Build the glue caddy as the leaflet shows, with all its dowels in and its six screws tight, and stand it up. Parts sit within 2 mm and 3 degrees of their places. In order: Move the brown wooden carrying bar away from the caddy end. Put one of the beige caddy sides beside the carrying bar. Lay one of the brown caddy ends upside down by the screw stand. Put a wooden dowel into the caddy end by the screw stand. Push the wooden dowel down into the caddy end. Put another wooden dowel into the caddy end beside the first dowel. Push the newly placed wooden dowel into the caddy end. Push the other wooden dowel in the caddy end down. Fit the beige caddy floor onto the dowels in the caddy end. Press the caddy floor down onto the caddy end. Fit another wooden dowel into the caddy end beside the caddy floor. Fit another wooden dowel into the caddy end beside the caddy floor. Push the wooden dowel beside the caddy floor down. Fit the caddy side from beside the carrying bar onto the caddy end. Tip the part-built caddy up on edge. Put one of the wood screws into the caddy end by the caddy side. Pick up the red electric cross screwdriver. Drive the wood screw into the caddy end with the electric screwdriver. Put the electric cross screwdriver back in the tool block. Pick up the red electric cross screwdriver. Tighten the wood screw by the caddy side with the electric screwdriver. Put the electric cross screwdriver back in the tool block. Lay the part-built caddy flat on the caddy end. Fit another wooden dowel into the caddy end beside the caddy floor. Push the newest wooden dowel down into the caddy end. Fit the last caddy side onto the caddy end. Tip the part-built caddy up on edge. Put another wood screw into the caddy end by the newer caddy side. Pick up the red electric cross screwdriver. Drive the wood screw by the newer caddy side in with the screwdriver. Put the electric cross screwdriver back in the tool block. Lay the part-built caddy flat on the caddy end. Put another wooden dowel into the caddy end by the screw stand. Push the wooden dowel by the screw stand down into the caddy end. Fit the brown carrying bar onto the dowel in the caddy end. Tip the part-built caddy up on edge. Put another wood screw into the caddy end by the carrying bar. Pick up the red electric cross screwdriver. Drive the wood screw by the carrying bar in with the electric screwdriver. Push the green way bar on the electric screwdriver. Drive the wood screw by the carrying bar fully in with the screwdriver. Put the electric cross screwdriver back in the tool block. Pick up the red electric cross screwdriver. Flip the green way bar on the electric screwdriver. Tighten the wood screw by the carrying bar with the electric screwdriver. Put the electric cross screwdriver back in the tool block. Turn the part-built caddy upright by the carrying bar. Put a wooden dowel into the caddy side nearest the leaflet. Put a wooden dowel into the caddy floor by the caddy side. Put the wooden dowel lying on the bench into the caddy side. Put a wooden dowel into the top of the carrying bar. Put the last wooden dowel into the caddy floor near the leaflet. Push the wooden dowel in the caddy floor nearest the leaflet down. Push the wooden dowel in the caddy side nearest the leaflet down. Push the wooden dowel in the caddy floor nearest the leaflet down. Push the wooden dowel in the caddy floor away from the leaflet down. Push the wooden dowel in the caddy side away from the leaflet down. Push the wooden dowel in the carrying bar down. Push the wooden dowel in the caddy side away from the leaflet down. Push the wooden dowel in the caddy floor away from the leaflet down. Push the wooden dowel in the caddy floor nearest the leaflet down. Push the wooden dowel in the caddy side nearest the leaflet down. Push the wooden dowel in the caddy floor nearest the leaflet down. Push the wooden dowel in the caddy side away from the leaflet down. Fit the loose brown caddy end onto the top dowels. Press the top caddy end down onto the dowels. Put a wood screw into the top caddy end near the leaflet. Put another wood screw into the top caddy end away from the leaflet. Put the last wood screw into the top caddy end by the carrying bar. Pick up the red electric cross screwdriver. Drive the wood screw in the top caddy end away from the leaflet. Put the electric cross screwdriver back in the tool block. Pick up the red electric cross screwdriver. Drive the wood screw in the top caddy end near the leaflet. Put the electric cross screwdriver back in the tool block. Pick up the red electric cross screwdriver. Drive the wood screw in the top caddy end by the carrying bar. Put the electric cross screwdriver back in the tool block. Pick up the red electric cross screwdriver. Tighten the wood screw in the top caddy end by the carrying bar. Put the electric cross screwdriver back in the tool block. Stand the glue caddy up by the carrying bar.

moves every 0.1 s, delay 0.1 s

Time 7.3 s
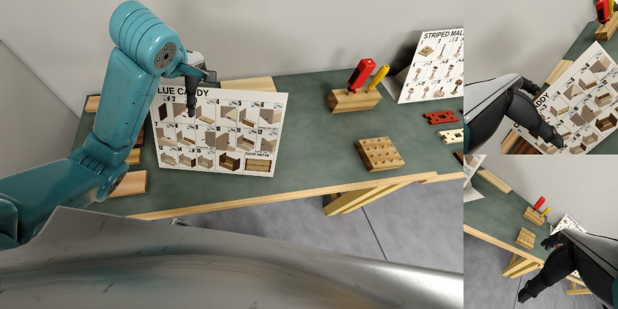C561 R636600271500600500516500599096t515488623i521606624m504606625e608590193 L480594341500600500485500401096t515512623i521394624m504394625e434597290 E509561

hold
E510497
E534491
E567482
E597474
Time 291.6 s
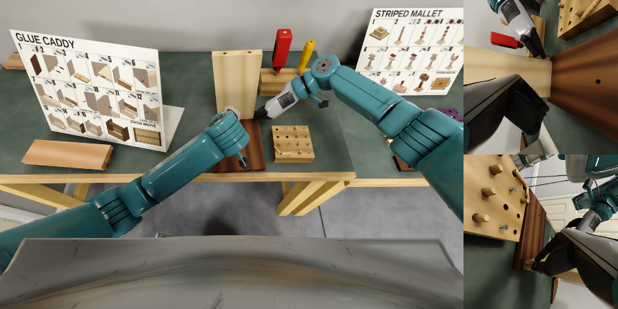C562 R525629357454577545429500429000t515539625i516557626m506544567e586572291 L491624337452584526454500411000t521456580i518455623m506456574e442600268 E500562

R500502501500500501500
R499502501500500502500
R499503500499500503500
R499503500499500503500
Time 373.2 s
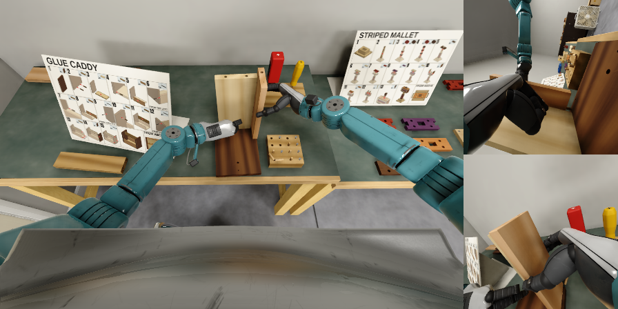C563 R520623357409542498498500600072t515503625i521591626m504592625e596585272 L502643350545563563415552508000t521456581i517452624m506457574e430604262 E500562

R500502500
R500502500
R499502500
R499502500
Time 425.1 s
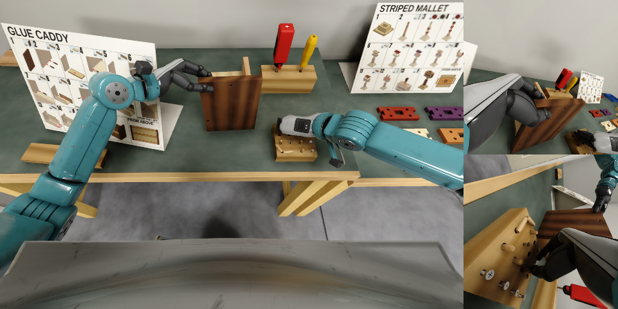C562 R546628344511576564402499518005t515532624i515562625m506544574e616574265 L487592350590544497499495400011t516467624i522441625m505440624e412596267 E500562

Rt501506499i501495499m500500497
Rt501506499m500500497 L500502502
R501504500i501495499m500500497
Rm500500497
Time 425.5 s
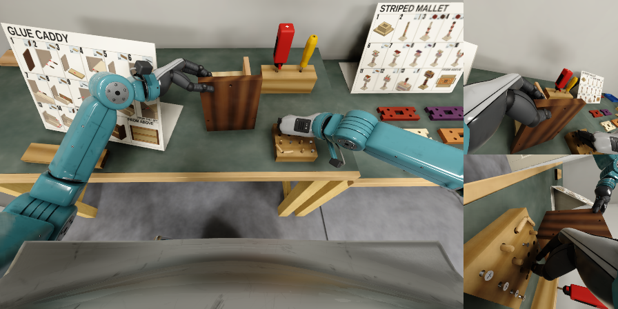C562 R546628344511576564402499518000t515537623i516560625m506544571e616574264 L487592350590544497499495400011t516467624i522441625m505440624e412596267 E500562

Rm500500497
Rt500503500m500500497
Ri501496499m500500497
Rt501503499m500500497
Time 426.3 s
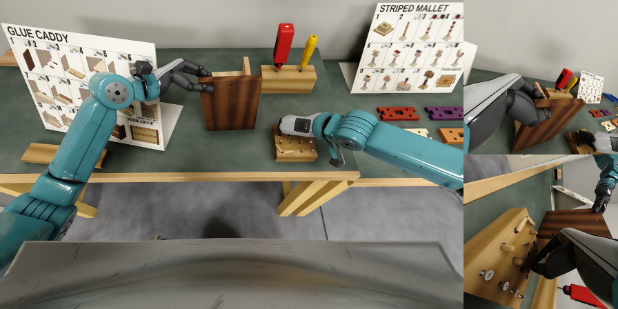C562 R546628344511576564402499518000t515538624i516558625m506544565e616574265 L487592350590544497499495400011t516467624i522441625m505440624e412596267 E500562

hold
hold
hold
R501502500
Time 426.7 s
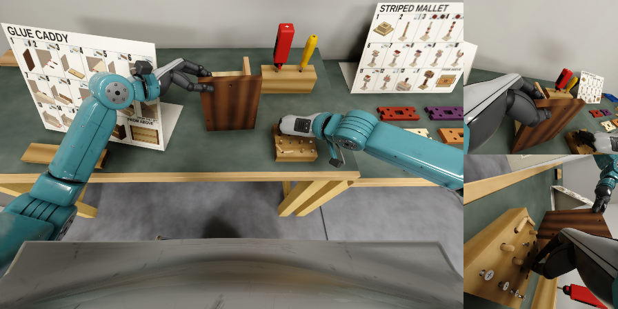C562 R546628344511576564402499518000t515538624i516558625m506544565e616574264 L487592350590544497499495400011t516467624i522441625m505440624e412596267 E500562

R501500499
R501498499
R500496500t500503499
R500494501t500501500i500499500m500500501
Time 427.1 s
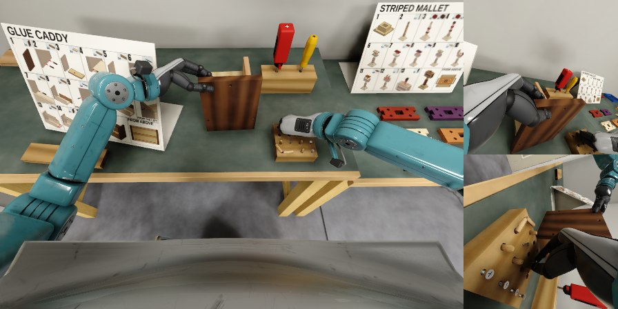C562 R546627343511577563402500518000t515538624i516557625m506544564e617573264 L487592350590544497499495400011t516467624i522441625m505440624e412596266 E500562

R501494501m500500502
Rm500500503
Rt500502499i500497499
hold
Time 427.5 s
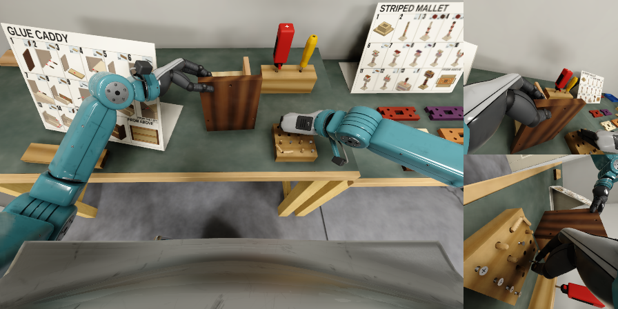C562 R546626344511577563402500518000t515538624i516558625m506544567e617572265 L487592350590544497499495400011t516467624i522441625m505440624e412596267 E500562

hold
hold
hold
hold
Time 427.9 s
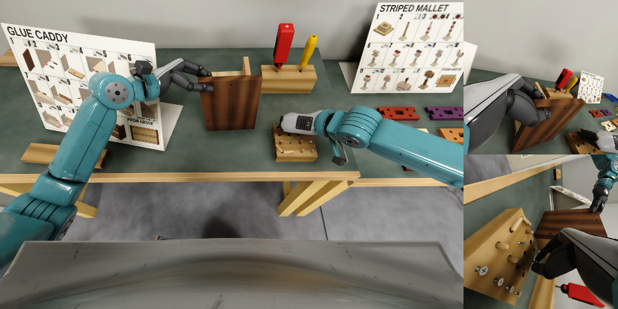C562 R546626344511577563402500518000t515538623i516558625m506544567e617572265 L487592350590544497499495400011t516467624i522441625m505440624e412596267 E500562

hold
hold
R499497500
R499494500
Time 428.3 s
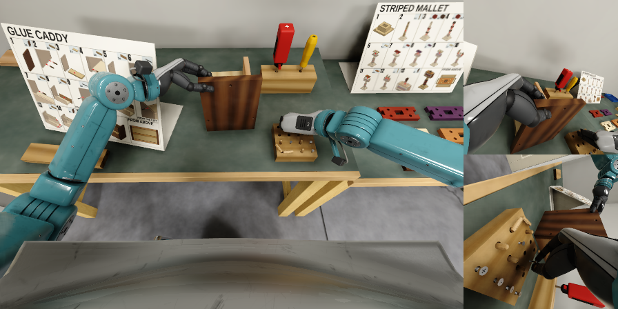C562 R546625343511577563402500518000t515538623i516558625m506544567e617572265 L487592350590544497499495400011t516467624i522441625m505440624e412596266 E500562

R500493501
R500492501
R499492501
R499492501
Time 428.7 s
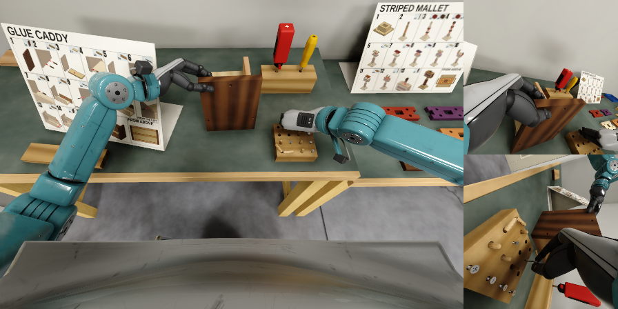C562 R546622344511577563402500518000t515538623i516558625m506544567e618571265 L487592350590544497499495400011t516467624i522441625m505440624e412596266 E500562

R500492500
R501492500
R501494500
R501495501
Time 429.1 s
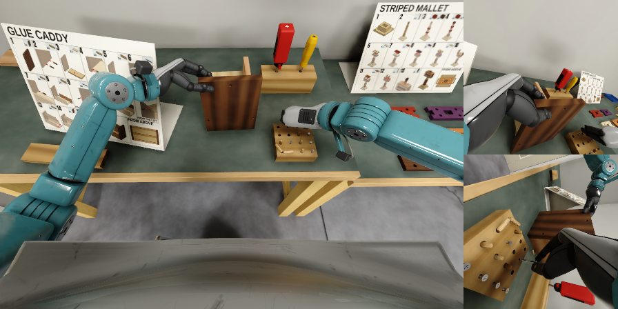C562 R546619344511577563402500518000t515538623i516558625m506544567e619570265 L487592350590544497499495400011t516467624i522441625m505440624e412596267 E500562

R501495501
R500496500
R500498500
hold
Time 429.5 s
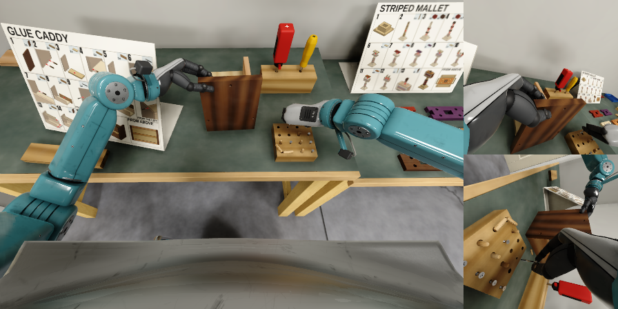C562 R546617344511577563402500518000t515538623i516558625m506544567e619569265 L487592350590544497499495400011t516467624i522441625m505440624e412596267 E500562

hold
hold
R500498499501497498500
R499495498502494495500
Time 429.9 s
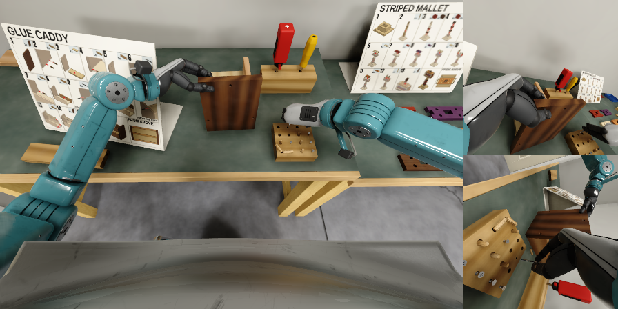C562 R546617343511576564401501516000t515538623i516558625m506544567e619568266 L487592350590544497499495400011t516467624i522441625m505440624e412596266 E500562

R498493496502491492500
R498493495502489489500
R497495494503488488500
R495498493503488489500
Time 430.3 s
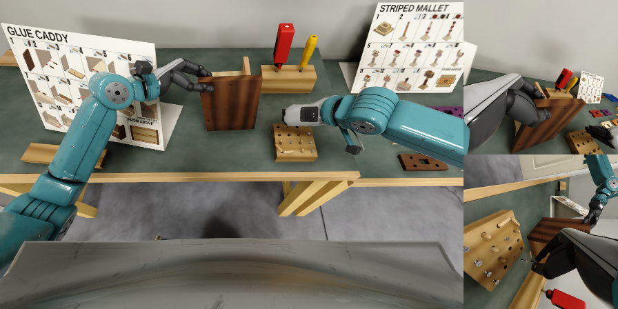C562 R545613341512572568401515501000t515538623i516558625m506544567e620565268 L487592350590544497499495400011t516467624i522441625m505440624e412596267 E500562

R494499493503488489500
R493499494503488489500
R493500494503488488500
R493500495503488488500
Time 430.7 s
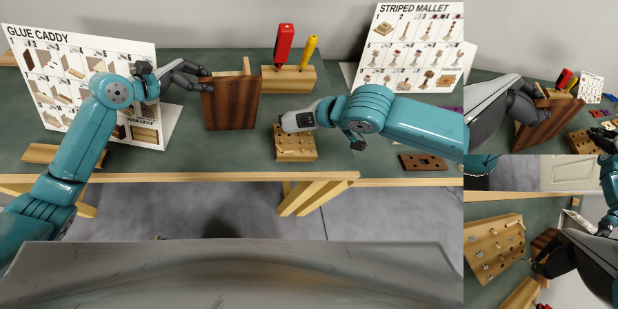C562 R543613339511567573405529487000t515538623i516558625m506544567e619563270 L487592350590544497499495400011t516467624i522441625m505440624e412596267 E500562

R494500495503488489500
R495501494503488489500
R495500494503488489500
R494499494503488488500
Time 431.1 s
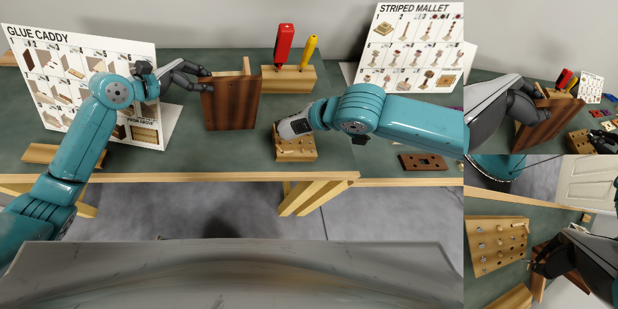C562 R540613336508561579417548471000t515538623i516558625m506544567e617562275 L487592350590544497499495400011t516467624i522441625m505440624e412596267 E500562

R494499494504488488500
R494499494503488489500
R494499495503488489500
R494500495503488488500
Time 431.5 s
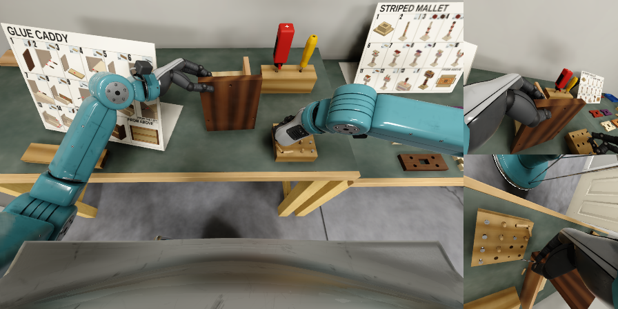C562 R537612334503556583433563460000t515538623i516558625m506544567e614561278 L487592350590544497499495400011t516467624i522441625m505440624e412596267 E500562

R494499495503488488500
R494499494503488489500
R495500495503488489500
R495500496503488489500
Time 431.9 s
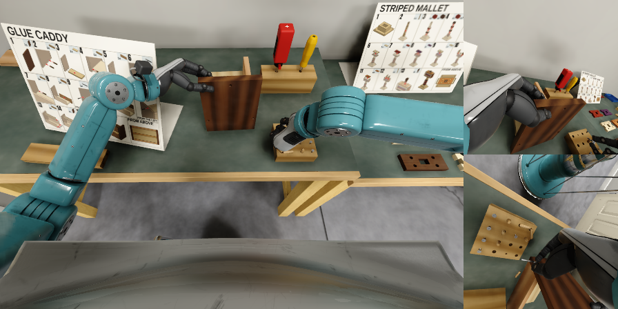C562 R534611332498553585451573453000t515538623i516558625m506544567e612560282 L487592350590544497499495400011t516467624i522441625m505440624e412596267 E500562

R494501496503488489500
R494502497504488488500
R495504499504488488500
R495505500503489489500
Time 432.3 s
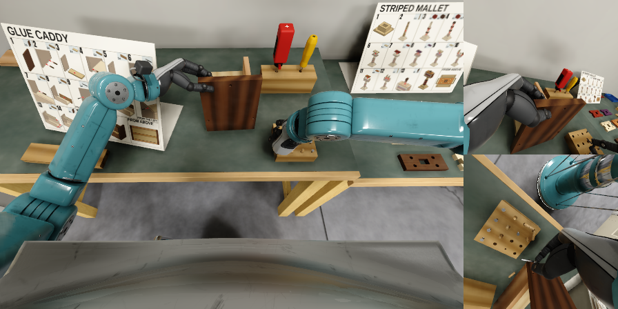C562 R532612330491549587473583451000t515538623i516558625m506544567e608560286 L487592350590544497499495400011t516467624i522441625m505440624e412596267 E500562

R495506501503489489500
R495506501503488488500
R494506500503488488500
R495505500503488489500
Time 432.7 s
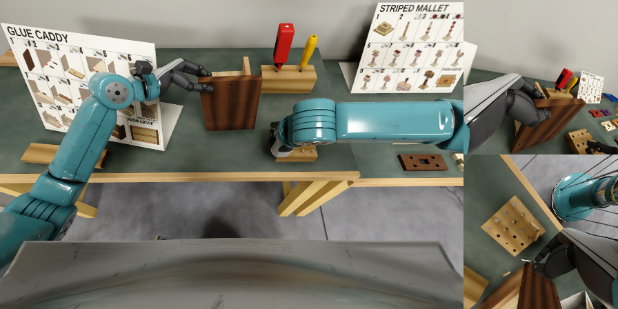C562 R529615330483547587500588452000t515538623i516558625m506544567e602559291 L487592350590544497499495400011t516467624i522441625m505440624e412596267 E500562

R495505500503488489500
R495505500503488489500
R494505500504488488500
R494505501504488488500
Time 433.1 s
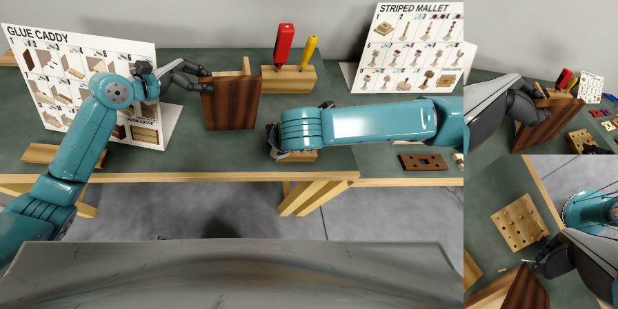C562 R526617330475546585523588459000t515538623i516558625m506544567e597559294 L487592350590544497499495400011t516467624i522441625m505440624e412596267 E500562

R495505501503488489500
R495505500503488489500
R495505499503488489500
R495505500503488488500
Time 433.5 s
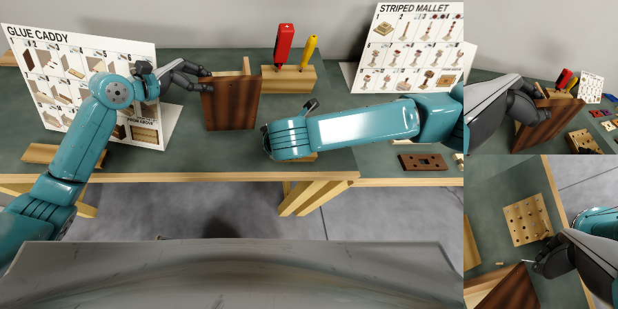C562 R524618330469547583542585468000t515538623i516558625m506544567e594558296 L487592350590544497499495400011t516467624i522441625m505440624e412596267 E500562

R494505500503488488500
R494506500503488489500
R494505501504488489500
R495505501504488489500
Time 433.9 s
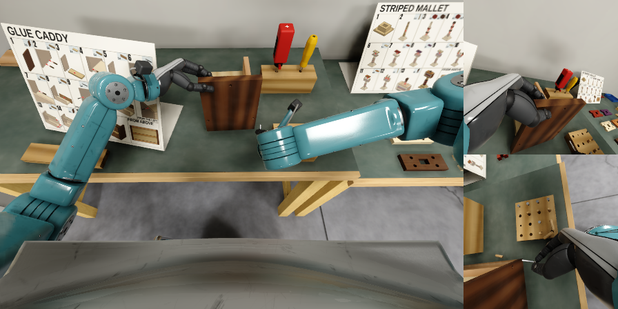C562 R521621330462549579561577481000t515538623i516558625m506544567e588557299 L487592350590544497499495400011t516467624i522441625m505440624e412596267 E500562

R495505501503488488500
R495505502503489489500
R495505506502492492500
R496505511501495495500
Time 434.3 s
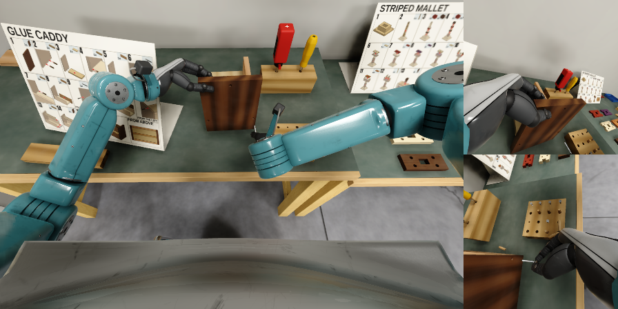C562 R519623331458552574575566496000t515538623i516558625m506544567e583556301 L487592350590544497499495400011t516467624i522441625m505440624e412596267 E500562

R497505512
R499504511
R500503506
hold
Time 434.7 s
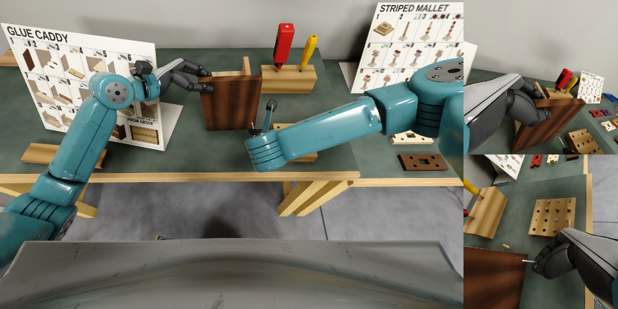C562 R518625335457553573577564499000t515538623i516558625m506544567e581556302 L487592350590544497499495400011t516467624i522441625m505440624e412596267 E500562

hold
hold
R501500501501500500500
R501501502502501500500
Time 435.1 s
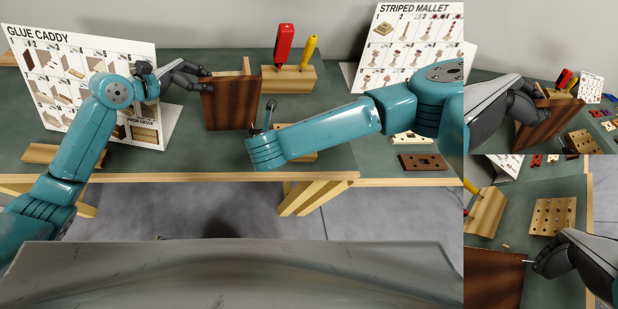C562 R518625335457552573577564499000t515538623i516558625m506544567e581556302 L487592350590544497499495400011t516467624i522441625m505440624e412596267 E500562

R501501502502501500500
R501501503503502501500
R501502504503502501500
R501502504503501500500
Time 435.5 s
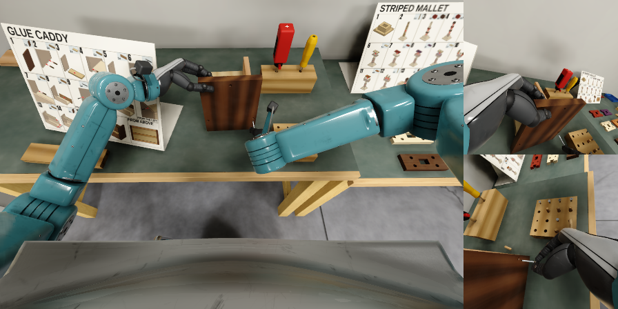C562 R518625336458549576576565500000t515538623i516558625m506544567e580557302 L487592350590544497499495400011t516467624i522441625m505440624e412596267 E500562

R501501503503501500500
R501501503503501500500
R501501502502501500500
hold
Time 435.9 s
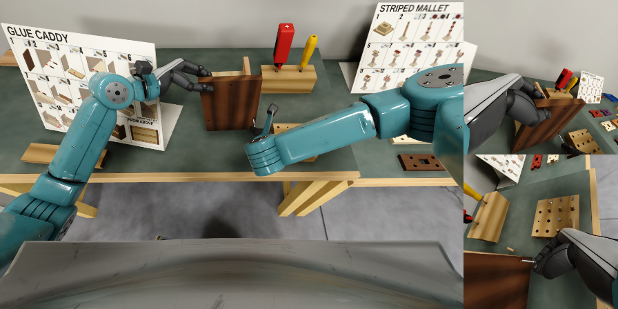C562 R519626338459546579576565501000t515538623i516558625m506544567e580558302 L487592350590544497499495400011t516467624i522441625m505440624e412596267 E500562

hold
hold
R500499501
R499499502
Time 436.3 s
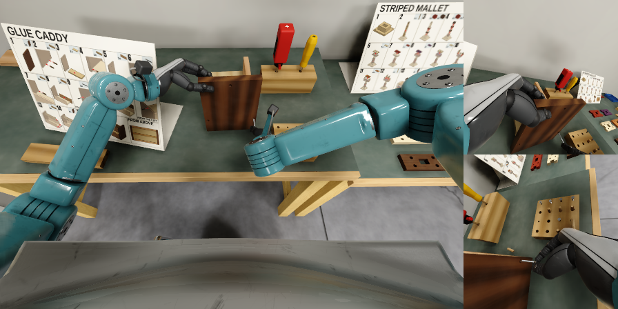C562 R519626338460546579576565501000t515538623i516558625m506544567e580558302 L487592350590544497499495400011t516467624i522441625m505440624e412596267 E500562

R499500503
R499500503
R500500503
R500500504
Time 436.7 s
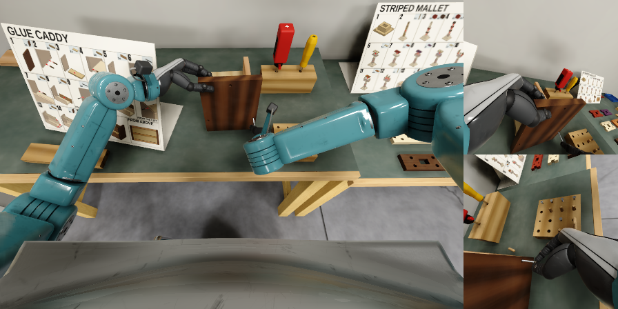C562 R519625339460546579576565501000t515538623i516558625m506544567e579558302 L487592350590544497499495400011t516467624i522441625m505440624e412596267 E500562

R500500504
R500500504
R500500503
R500500503
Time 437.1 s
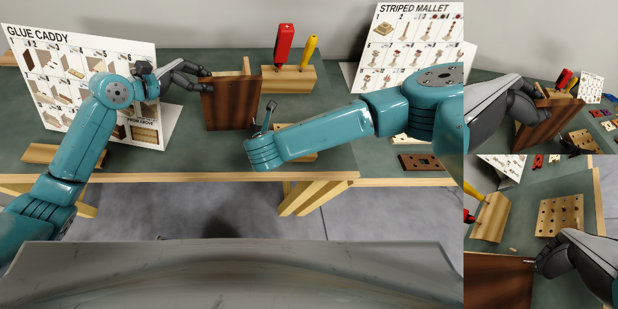C562 R519625340460546579576565501000t515538623i516558625m506544567e579558302 L487592350590544497499495400011t516467624i522441625m505440624e412596267 E500562

Lt506455473i498528486
R500500501
R500500501
hold
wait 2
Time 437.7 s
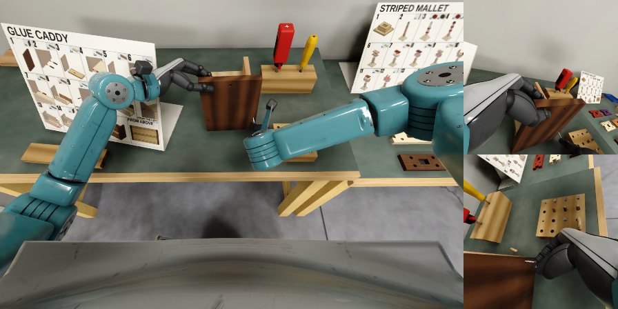C562 R519625341460546579576565501000t515538623i516558625m506544567e579557302 L487592350590544497499496400011t516467624i521441625m505440624e412596267 E500562

R499501501
R499501502
R499500503
R500500503
R500500503
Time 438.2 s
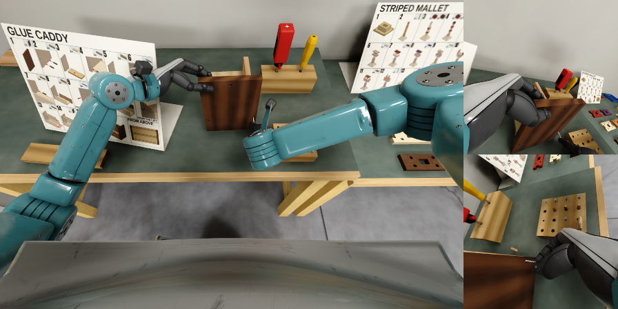C562 R518625342460546579576565501000t515538623i516558625m506544567e579557302 L487592350590544497499496400011t516467624i521441625m505440624e412596267 E500562

R500500503
R500500503
R499500503
hold
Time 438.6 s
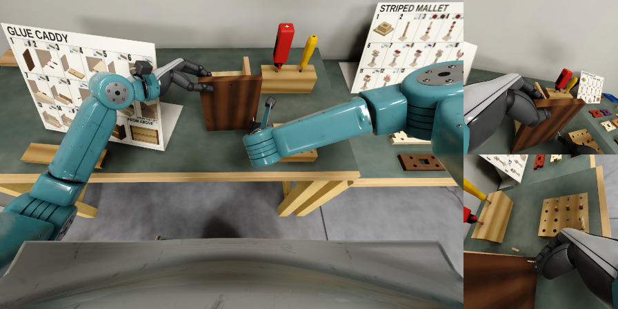C562 R518625343460546579576565501000t515538623i516558625m506544567e579557302 L487592350590544497499496400011t516467624i521441625m505440624e412596267 E500562

hold
R500500501
hold
hold
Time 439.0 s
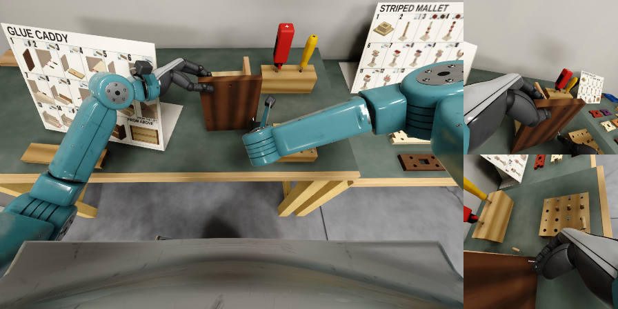C562 R518625343460546579576565501000t515538623i516558625m506544567e579557302 L487592350590544497499496400011t516467624i521441625m505440624e412596267 E500562

hold
hold
Rt500501500i500499500
Rt501500500i500499500
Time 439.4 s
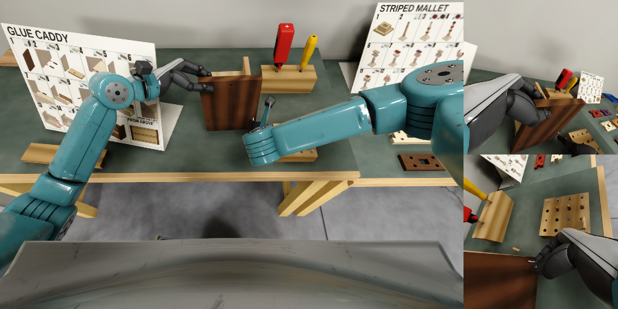C562 R518625343460546579576565501000t515538623i516558625m506544567e579557302 L487592350590544497499496400011t516467624i521441625m505440624e412596267 E500562

Rt500499500i500501500
Rt500498500i500502500
Rt500498500i500503500
Rt500498500
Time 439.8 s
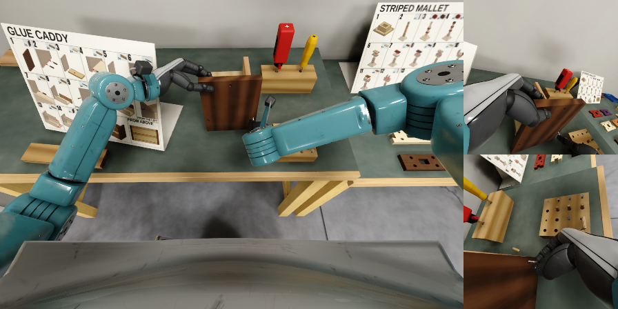C562 R518625343460546579576565501001t515536624i516559625m506544568e579557302 L487592350590544497499496400011t516467624i521441625m505440624e412596267 E500562

Rt500497500m500500502
Rt500497500i499502500m500499504
Rm500499505
Rt500498501
Rm500500502
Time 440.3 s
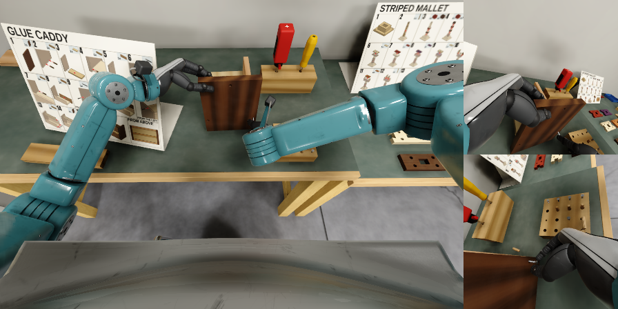C562 R518625343460546579576565501005t515533624i515562625m507543571e579557302 L487592350590544497499496400011t516467624i521441625m505440624e412596267 E500562

Rm500501502
hold
R500501499
R500501496
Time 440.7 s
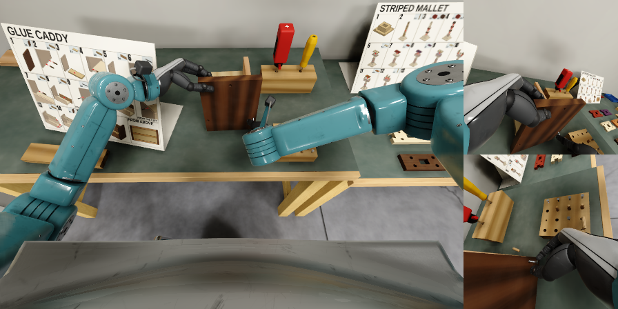C562 R518625343460546579576565501007t515531625i515562625m507544574e579557302 L487592350590544497499496400011t516467624i521441625m505440624e412596267 E500562

R501500493
R502499489
R503497488
R503495489
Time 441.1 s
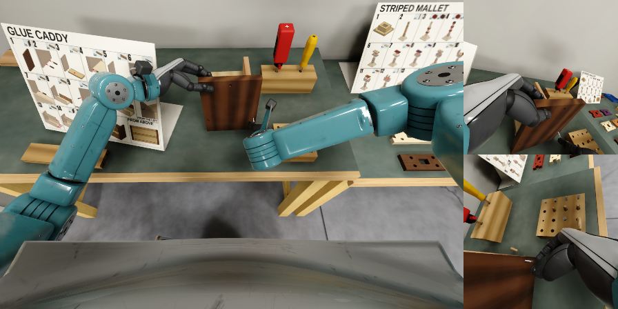C562 R519625339459546579576565501007t515531625i515562625m507544574e580558302 L487592350590544497499496400011t516467624i521441625m505440624e412596267 E500562

R503494490
R503493490
R503494491
R503495492
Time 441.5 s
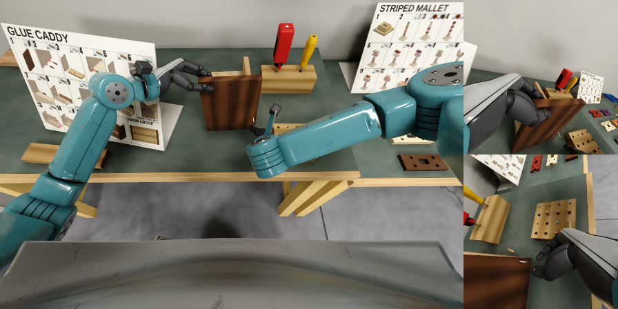C562 R520622335459546579576565502007t515531625i515562625m507544574e581557302 L487592350590544497499496400011t516467624i521441625m505440624e412596267 E500562

R502497494
R502498497
R501499498
hold
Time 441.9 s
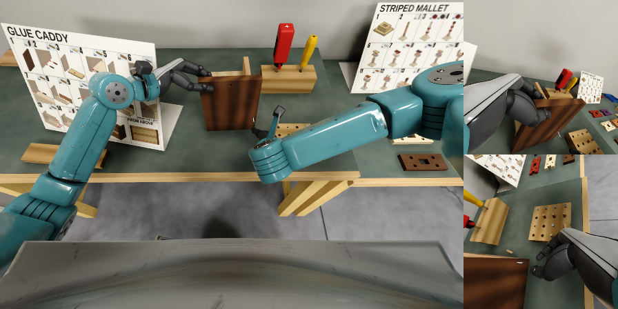C562 R521621333460546579576565501007t515531625i515562625m507544574e582556302 L487592350590544497499496400011t516467624i521441625m505440624e412596267 E500562

hold
hold
R502497501499502503500
R505493502498505506500
